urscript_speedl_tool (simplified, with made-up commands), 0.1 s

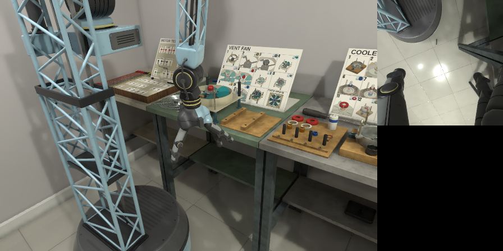R -6 499 798, 4 100 2, 92 -5 39, 152, tips 0 -93 176, 30 125 157, 0 90 178, -30 124 157. Camera 1322, -4 45 89, 100 8 0

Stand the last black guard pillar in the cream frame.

speedl(in_tool([-0.003, -0.002, 0.082, 0.00, 0.00, 0.00]), a=5)
rq_move(0)
set_thumb([0.000, 0.000, 0.000])
set_index([0.000, 0.000, 0.000])
set_middle([0.000, 0.000, 0.000])
set_ring([0.000, 0.000, 0.000])
